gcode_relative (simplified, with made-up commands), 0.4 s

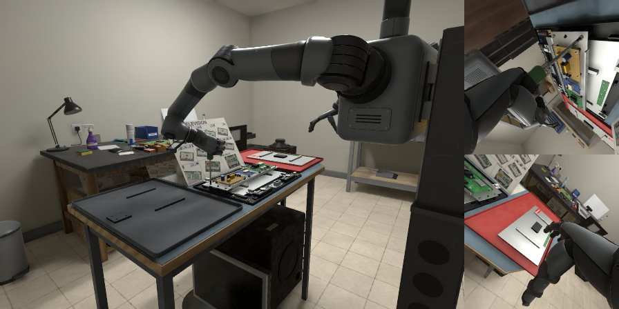R 469 -515 182, 0 0 -100, 98 21 0, 96, tips 17 -26 116, 31 121 114, 6 122 115, -20 122 111. L 597 128 171, 18 -96 -23, 94 9 34, 0, tips 23 -36 94, 25 -44 68, 6 -42 67, -13 -38 60. Base. Camera -164 804 370, 70 -68 -22, -70 -72 -1

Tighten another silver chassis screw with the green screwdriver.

T2 G91 G1 X-0.1 Y-0.7 Z0.1 A0.2 B0.0 C-0.4 S0.0
T2 M100 (middle) 0.0 3.1 -3.5
T2 M100 (ring) 0.0 3.2 -1.0
